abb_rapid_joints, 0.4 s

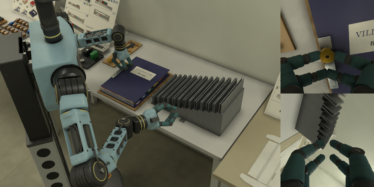R joints -9 64 -44 133 -60 -45 62, 443 -181 170, 96 23 -14, -5 65 76, 9, tips 19 -13 131, 19 13 131, -19 13 131, -19 -13 131. L joints -12 40 0 120 40 -101 135, 345 330 44, 0 0 -100, 43 -90 0, 17, tips 19 17 107, 19 -17 109, -19 -5 104, -19 5 104. Torso joints 750. Base. Camera 105 -1153 1211, 16 72 -67, 96 -27 -7
T_ROB_R: MoveAbsJ [-9.4,63.6,-43.8,132.6,-60.0,-45.0,62.1], vmax, fine, tool0;
T_ROB_R: g_MoveTo 9.2;
T_ROB_R: Set_thumb [18.5,-12.6,130.9];
T_ROB_R: Set_index [18.6,12.8,130.8];
T_ROB_R: Set_middle [-18.6,13.0,130.8];
T_ROB_R: Set_ring [-18.6,-12.9,131.1];
T_ROB_L: MoveAbsJ [-12.5,40.1,0.1,120.5,39.8,-101.2,134.9], vmax, fine, tool0;
T_ROB_L: g_MoveTo 17.2;
T_ROB_L: Set_thumb [18.6,16.7,107.3];
T_ROB_L: Set_index [18.6,-16.8,108.6];
T_ROB_L: Set_middle [-18.6,-5.1,103.9];
T_ROB_L: Set_ring [-18.6,4.9,103.9];
Set_torso [749.7];
Set_base [0.0,0.0,0.0];

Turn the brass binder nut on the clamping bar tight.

T_ROB_R: MoveAbsJ [-9.4,63.6,-43.8,132.5,-60.1,-45.0,62.1], vmax, fine, tool0;
T_ROB_R: g_MoveTo 9.1;
T_ROB_R: Set_thumb [18.5,-12.1,130.5];
T_ROB_R: Set_index [18.6,12.2,130.8];
T_ROB_R: Set_middle [-18.6,13.1,130.8];
T_ROB_R: Set_ring [-18.6,-12.3,130.7];
T_ROB_L: MoveAbsJ [-13.2,56.0,-4.7,119.0,51.6,-90.2,82.5], vmax, fine, tool0;
T_ROB_L: g_MoveTo 2.2;
T_ROB_L: Set_thumb [18.6,4.7,98.7];
T_ROB_L: Set_index [18.6,3.3,92.5];
T_ROB_L: Set_middle [-18.6,5.0,95.7];
T_ROB_L: Set_ring [-18.6,-5.1,95.6];
Set_base [0.1,0.0,0.0];
